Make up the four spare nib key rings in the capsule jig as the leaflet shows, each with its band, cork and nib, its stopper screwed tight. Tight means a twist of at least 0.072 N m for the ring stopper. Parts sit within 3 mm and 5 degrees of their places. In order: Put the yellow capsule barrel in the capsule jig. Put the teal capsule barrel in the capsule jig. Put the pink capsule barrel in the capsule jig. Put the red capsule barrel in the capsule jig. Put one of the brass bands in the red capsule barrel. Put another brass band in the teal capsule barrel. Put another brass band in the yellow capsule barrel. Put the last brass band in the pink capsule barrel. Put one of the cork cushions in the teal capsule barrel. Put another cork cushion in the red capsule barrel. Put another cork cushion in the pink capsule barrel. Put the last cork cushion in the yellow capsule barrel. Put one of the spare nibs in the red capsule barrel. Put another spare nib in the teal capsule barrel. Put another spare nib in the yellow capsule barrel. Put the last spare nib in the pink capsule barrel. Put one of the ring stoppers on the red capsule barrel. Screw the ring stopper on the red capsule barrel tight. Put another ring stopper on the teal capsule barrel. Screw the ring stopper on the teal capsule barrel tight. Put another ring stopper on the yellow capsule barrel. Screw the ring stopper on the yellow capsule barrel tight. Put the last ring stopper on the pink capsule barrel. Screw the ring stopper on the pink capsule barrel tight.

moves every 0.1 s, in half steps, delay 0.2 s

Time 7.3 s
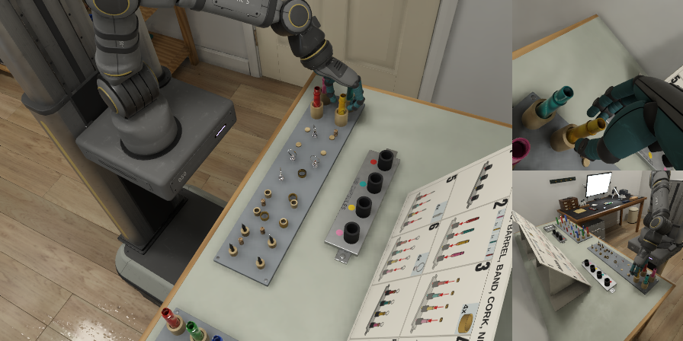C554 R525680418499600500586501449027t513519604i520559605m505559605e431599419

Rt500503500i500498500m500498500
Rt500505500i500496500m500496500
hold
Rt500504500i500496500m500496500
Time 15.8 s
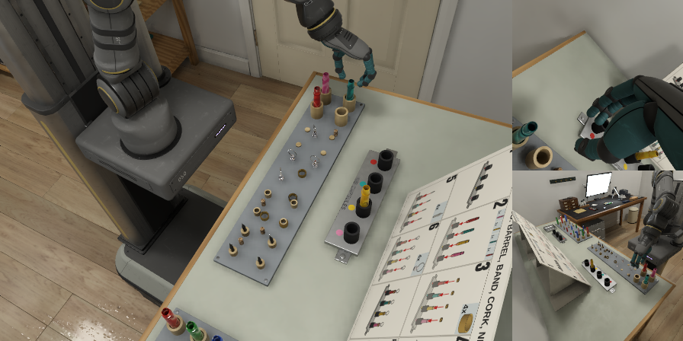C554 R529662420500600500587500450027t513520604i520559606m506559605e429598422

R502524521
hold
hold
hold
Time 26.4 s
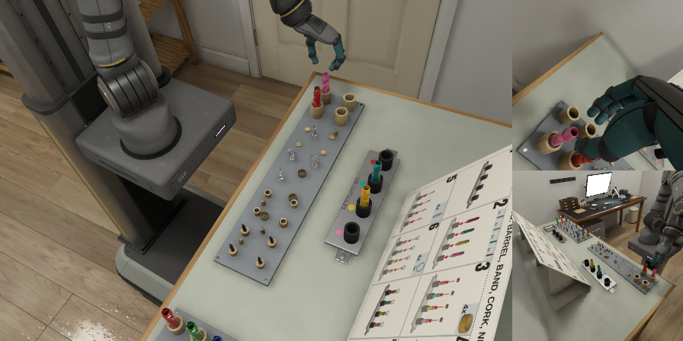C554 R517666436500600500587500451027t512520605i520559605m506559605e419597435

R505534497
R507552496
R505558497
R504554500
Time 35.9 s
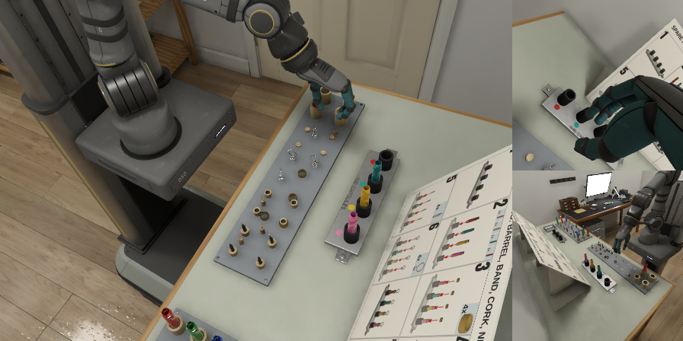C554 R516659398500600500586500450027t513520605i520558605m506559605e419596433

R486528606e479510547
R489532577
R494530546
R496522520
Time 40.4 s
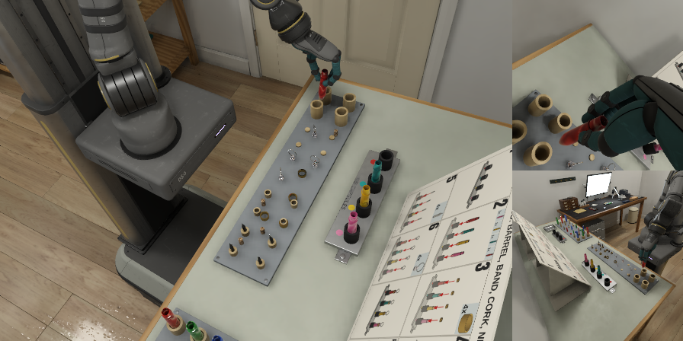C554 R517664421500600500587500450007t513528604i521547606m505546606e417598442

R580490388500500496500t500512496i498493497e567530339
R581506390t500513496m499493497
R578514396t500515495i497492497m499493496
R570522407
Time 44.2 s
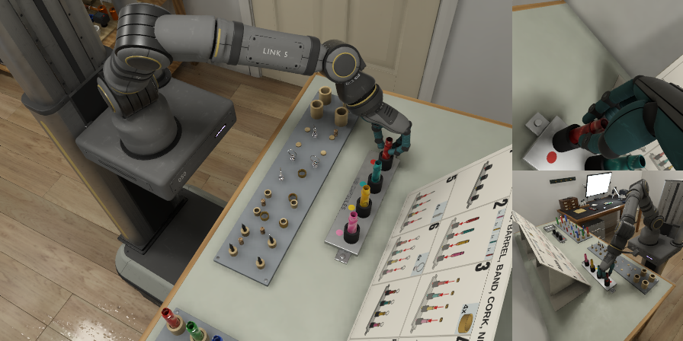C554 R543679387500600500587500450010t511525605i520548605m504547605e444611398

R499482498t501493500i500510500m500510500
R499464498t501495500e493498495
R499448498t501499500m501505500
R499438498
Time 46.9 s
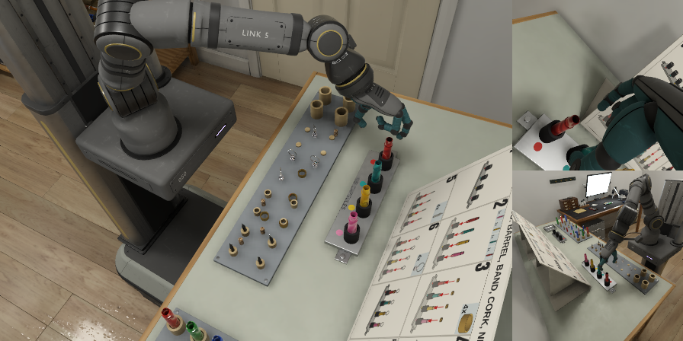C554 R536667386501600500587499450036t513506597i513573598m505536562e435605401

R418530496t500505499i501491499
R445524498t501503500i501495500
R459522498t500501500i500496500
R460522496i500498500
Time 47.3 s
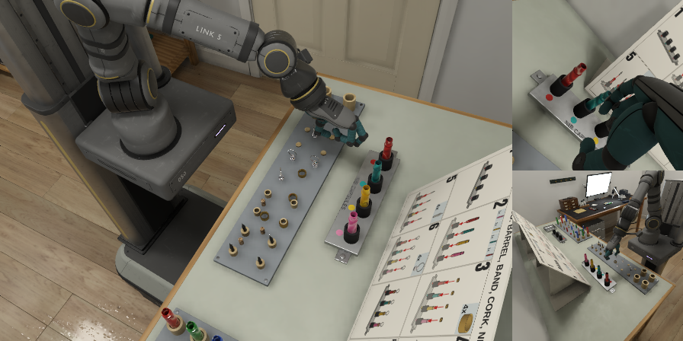C554 R518672385501600500587499450020t514517590i514562591m505536562e422598414

R458520496501500502500t500501500
R455524496t500499500i500499500
R451542496t500503499i501496499m500500499
R449562496t500503500i500499500m500501500
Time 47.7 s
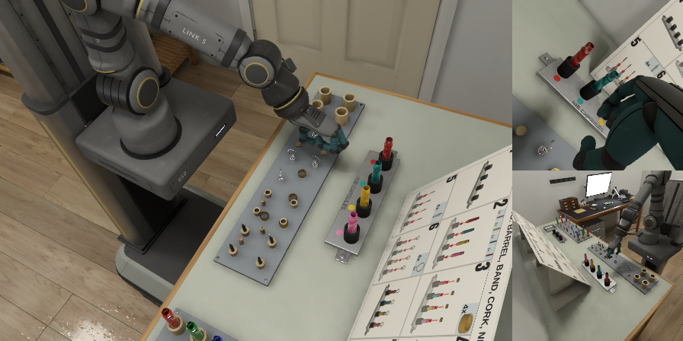C554 R510676385500600500587500450017t514518591i514558591m505536562e419597420

R461564497t500503499i500498499
R478550500t500501500i499502500m500500501
hold
hold
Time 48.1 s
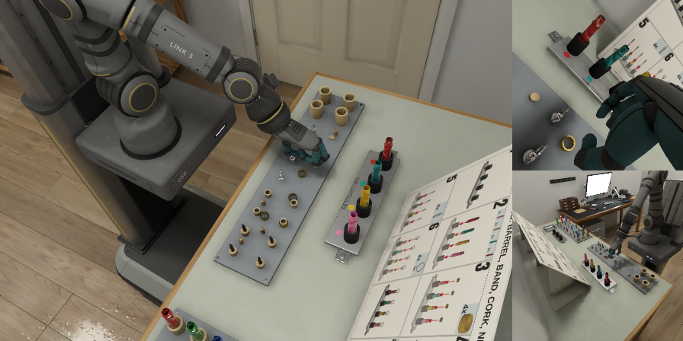C554 R502685385500600500587500450014t514520590i514556591m505537562e415597417

R499502498
hold
hold
R500514500
R499528498
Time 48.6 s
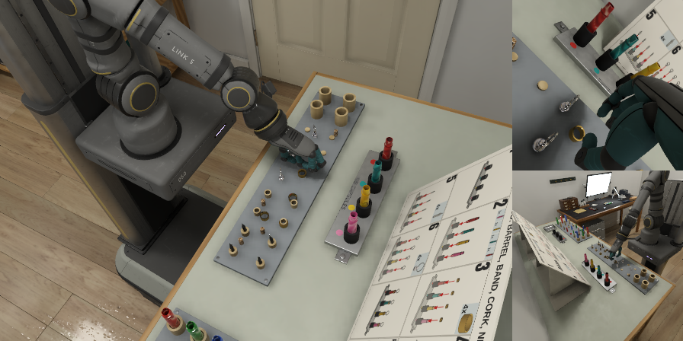C554 R501689385500600500587500450014t514521590i514558591m505536563e417597419

R499532498
R501528497e521502498
R501526497
R503524501
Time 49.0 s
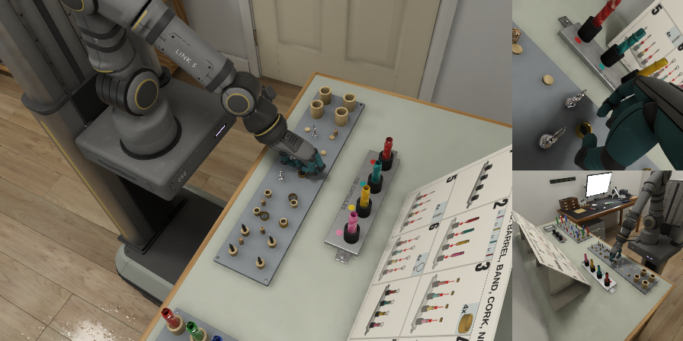C554 R501692385500600500587501450014t514521590i514558591m505536563e420597421

hold
R500508500
hold
R499500498t501504500i501496500
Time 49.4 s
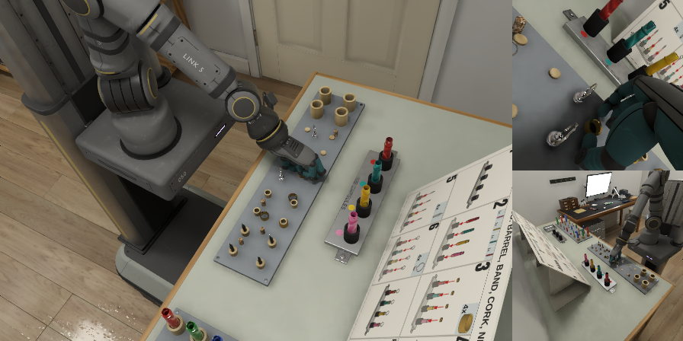C554 R501696385500600501587501450014t514521590i514558591m505536563e422597418

hold
Rt501504500i501496500
Rt500503500i500496500
Ri500496500
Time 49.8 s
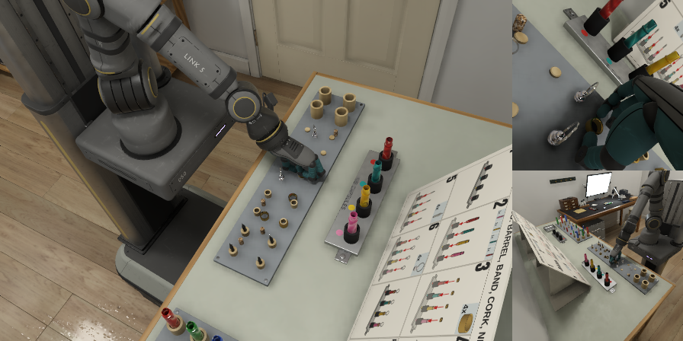C554 R501696385500600500587500450011t514523590i515556591m505536563e423597418

Rt500502500i500496500
R501496497t500499500i500499500m500500499
R501486497t500501499i500498499m500500498
R503474496m500500497
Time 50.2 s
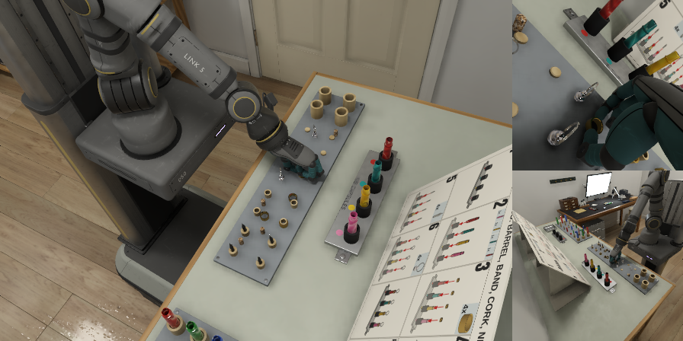C554 R501696385500600500587500450007t515525591i515553592m505536563e423597418

R505466497t501504498i501496498
R508462498m500500497e505498555
R513458500
R530450503m500500497
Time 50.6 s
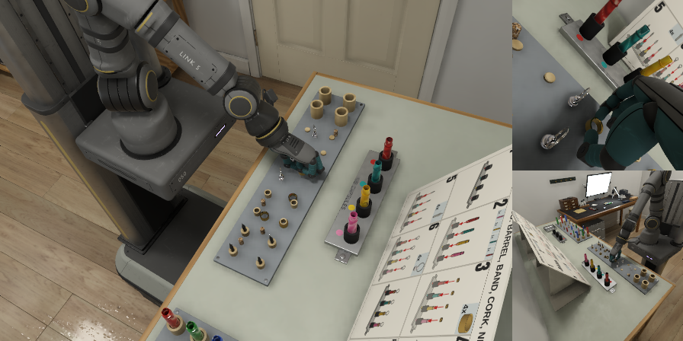C554 R501693385500600500587500450007t515525590i515552591m505536560e421597421

R548444503t500503499
R564440502m500500497
R580438503
R594442504
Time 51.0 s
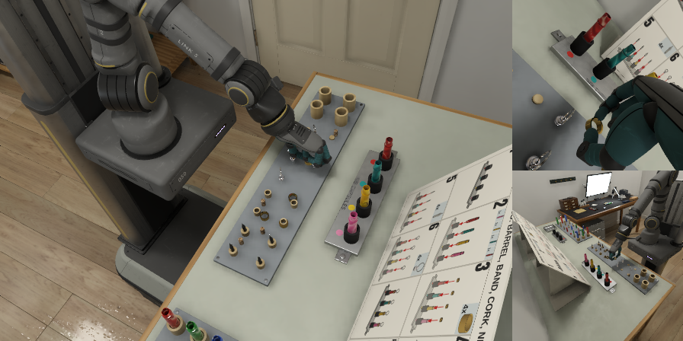C554 R506685385499600500587501451006t515525590i515552591m505536557e423597427

R611452503m500501499
R622460502
R621472500
R610484501
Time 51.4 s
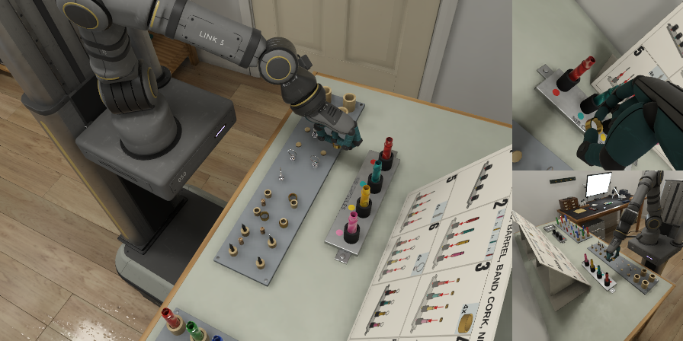C554 R521674386499600501587501450006t515525590i515552591m505537555e425599410

R581500502
R552510501
R523512502
hold
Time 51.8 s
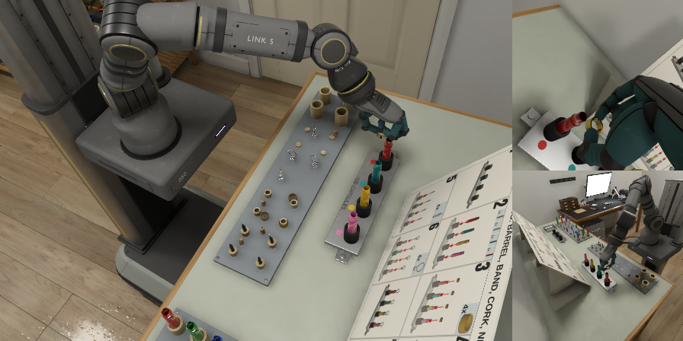C554 R540671386499600501587501450007t515525590i515552591m505537554e440608400

hold
hold
hold
R499500498
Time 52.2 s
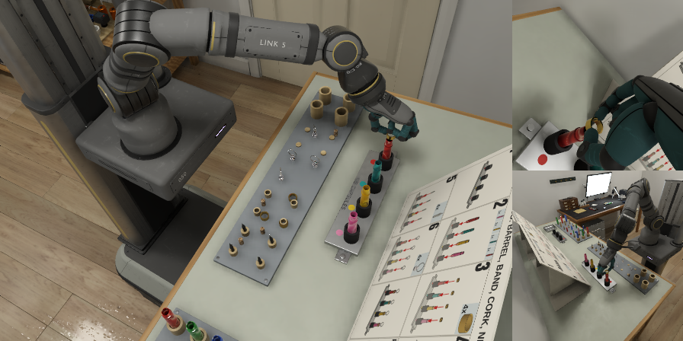C554 R543673386499600500587501450007t515525590i515552591m505537554e443610399

R499506498
R496510497
R497512499
R497510499
R497508499
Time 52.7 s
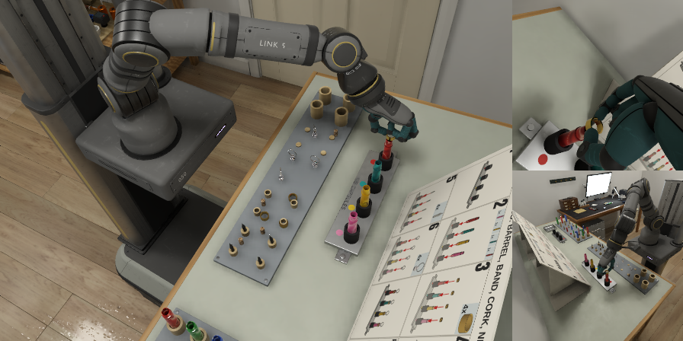C554 R543674386500600500587500450007t515525590i515552591m505537554e443610399

R497508499
R498508496
R501510497
R501512497
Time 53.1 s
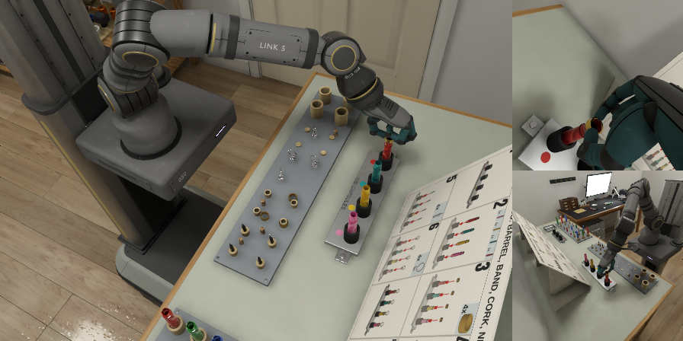C554 R543675386500600500587500450007t515525590i515552591m505537554e443610399

R500512500
R499512498
R500512500
R501510497
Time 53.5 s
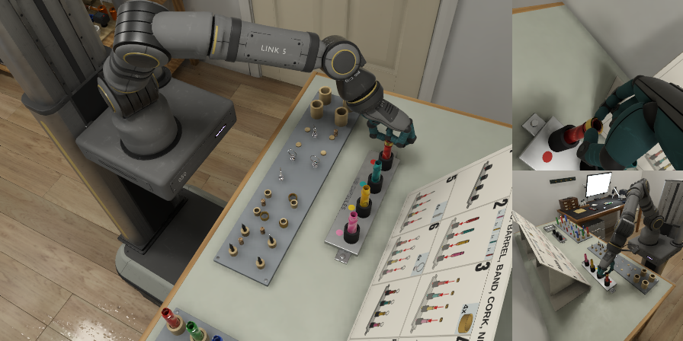C554 R543677386500600500587500450007t515525590i515552591m505537554e443610399

hold
R499498498
hold
hold
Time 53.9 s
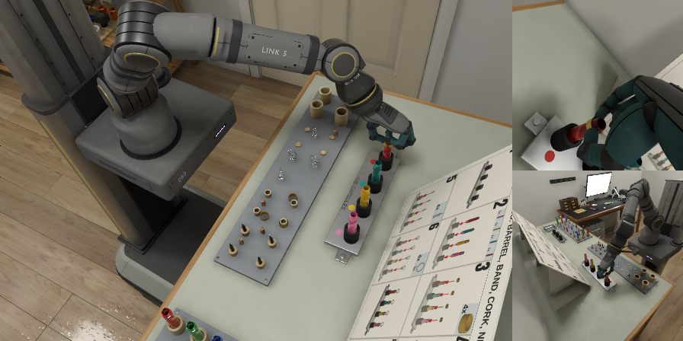C554 R543679386500600500587500450007t515525590i515551591m505537554e444610399

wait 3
R499498498t500502500i500498500
R499496498t500501500i500499500
Rt500499500i500501500
R501494497t500498500i500502499
R501482497t500497500
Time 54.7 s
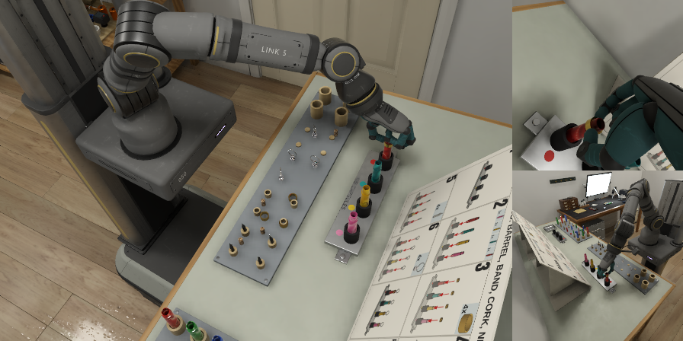C554 R543678386500600500587500450007t515525590i515552591m505537554e443610399

R500470496t500497500i500503500
R491464496500496500500t499497500i499504501m500500501
R477466494500490500500m500499504
R451478487500482500500i499503500m500499506
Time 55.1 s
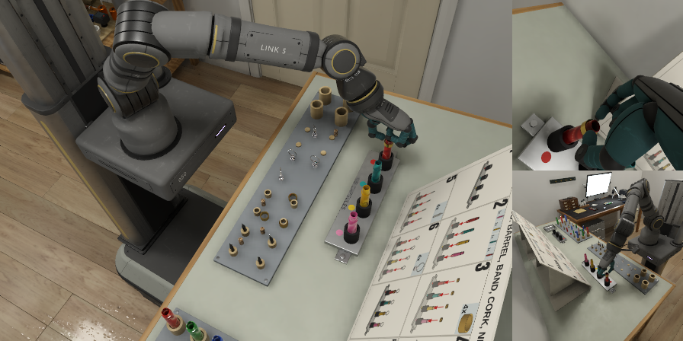C554 R543676386500600500587500450011t515522590i515554591m505537554e443610399

R426490477500474500500m500499506
R402502466500468500500i500501500m500500504
R388512460500464500500e397482482
R382522456501464502500e392498467
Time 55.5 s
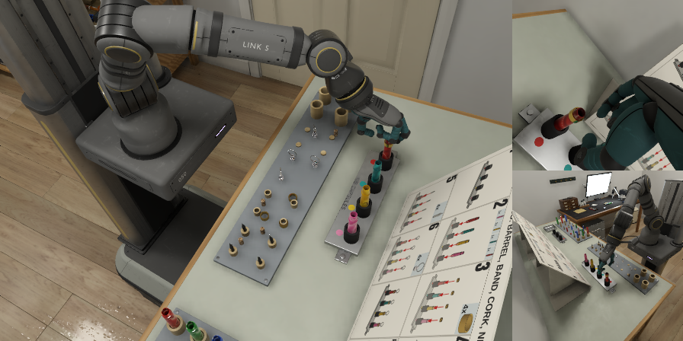C554 R538672384500600500590500456014t514520590i514557591m505536559e435606399

R382528456501464502500m500500501
R383532458503464501500
R385534459503464501500
R399542463503470501500
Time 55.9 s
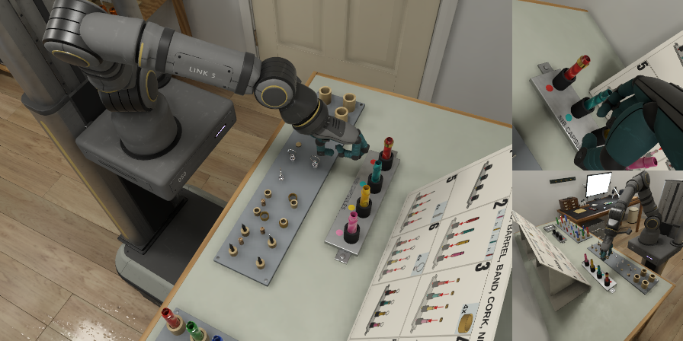C554 R517675377500600500598500478014t514520590i514558591m505536562e417605396

R420550471500476500500
R451552482500484500500
R475544490
R491528496
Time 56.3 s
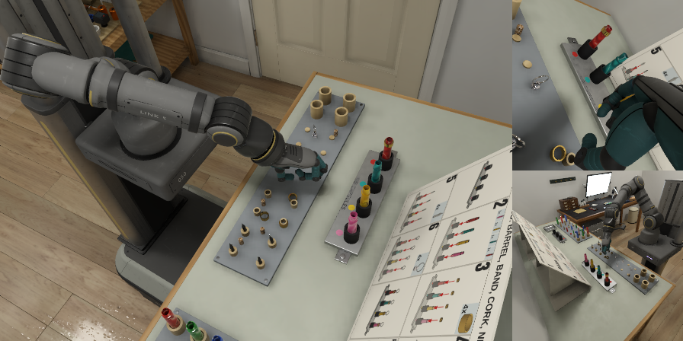C554 R499682371500600500600500497014t514520590i514558591m505536562e400612387

R497512499501500502500
hold
R500500500
hold
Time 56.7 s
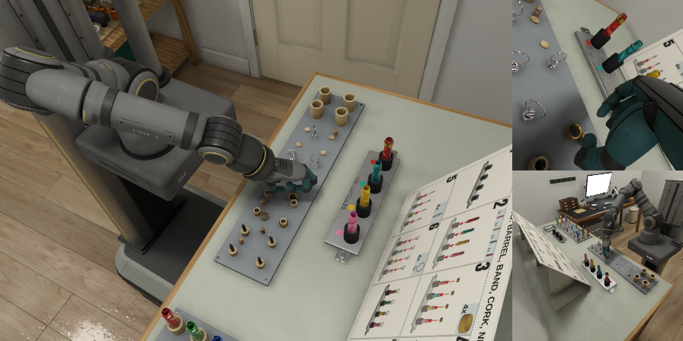C554 R496688370500600500600500500014t514520590i514558591m505536562e397615385

R502502499
R502518499
R503536501
R502546504
R503544505
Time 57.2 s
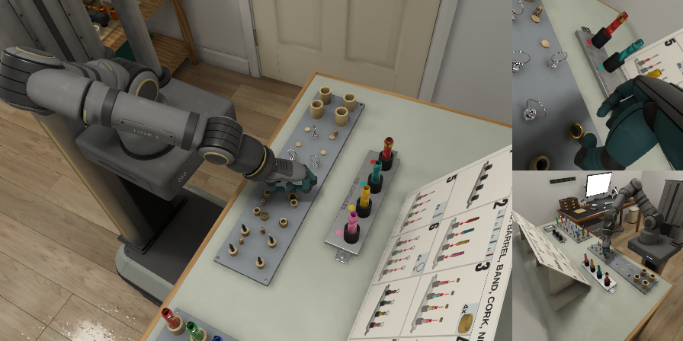C554 R496688370500600500600500500014t514520590i514558591m505536562e398615385

R502530504
hold
hold
Rt500503500i500497500
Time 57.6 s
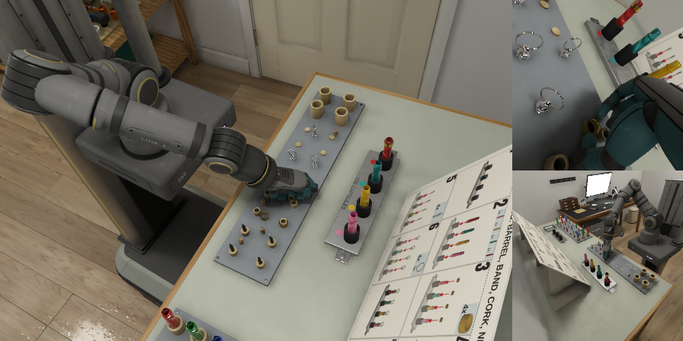C554 R496696371500600500600500500014t514520590i514558591m505536562e400615383

Rt500505500i500495500
hold
Ri501495500
Ri501495500
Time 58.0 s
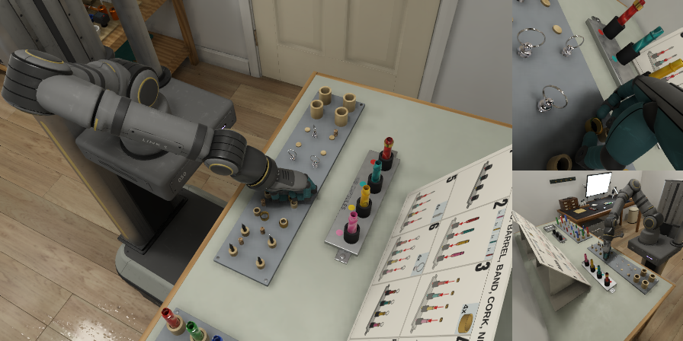C554 R496696371500600500600500500010t514523590i514555592m505536562e401615383

Rt501502500i501495500
Rt500499499i500499499
Rt500502499i500498498m500500498
R500498500t500502498m500500497
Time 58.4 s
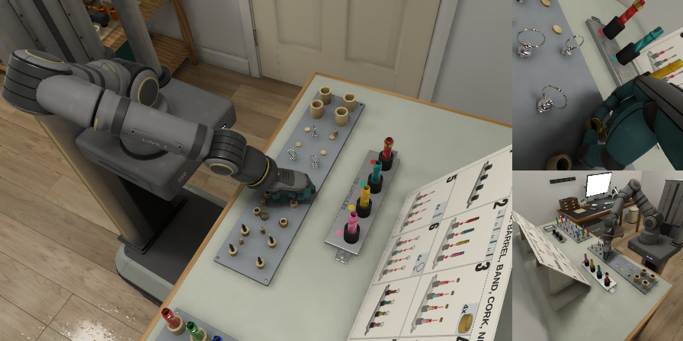C554 R496696371500600500600500500007t514525591i515551592m505536562e401615383

R502490499t501504499i501496499
R502478499m500500497
R506460499m500500497
R513444500500502500500t500504499
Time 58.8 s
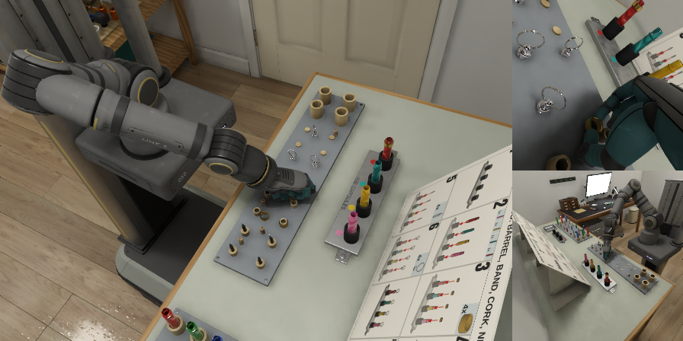C554 R496696371500600500600500500006t515525590i515551591m505536560e401615383

R538426501500506500500i500496498m500500497
R564418504500510500500
R592420505500512500500
R608430506500512500500m500501498
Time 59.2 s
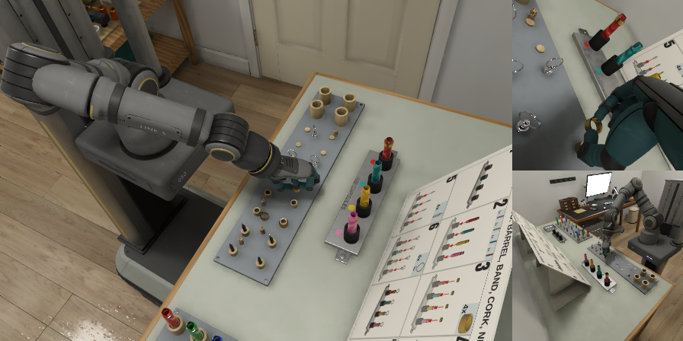C554 R500685371500600500600500498006t514525590i515551592m505536556e400613386

R618442508500514500500e598494504
R622450511499516498500e605502504
R615466512499514498500
R602482507499512498500
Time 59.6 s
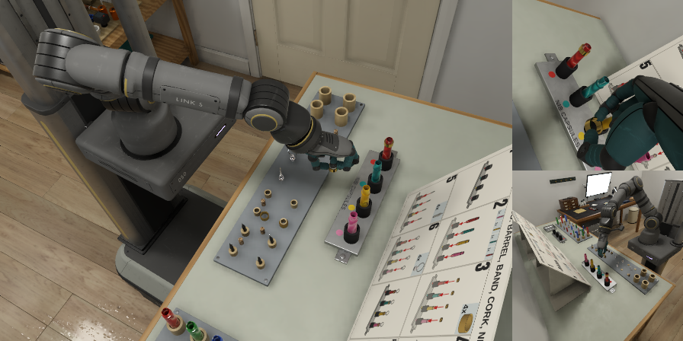C554 R518674372499600501600501491007t514525590i515551592m505537554e415610387

R573502504499508498500
R544514498499506498500
R519516497
hold
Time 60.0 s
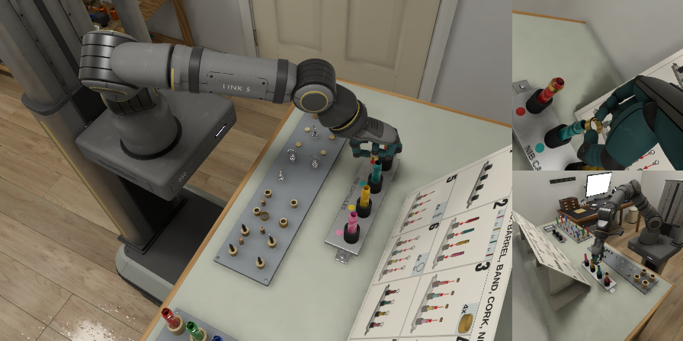C554 R535671373499600501599501484007t514525590i515551592m505537554e431613387

hold
hold
hold
R499502498
R499508498
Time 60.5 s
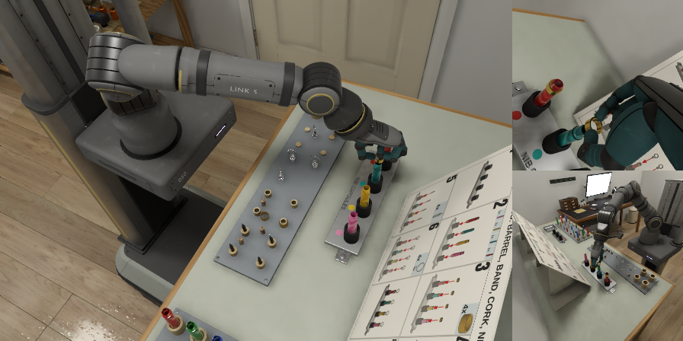C554 R536672373500600501599500483007t514525590i515551592m505537554e433614387

R499512498
R499514498
R500510500
R500508500
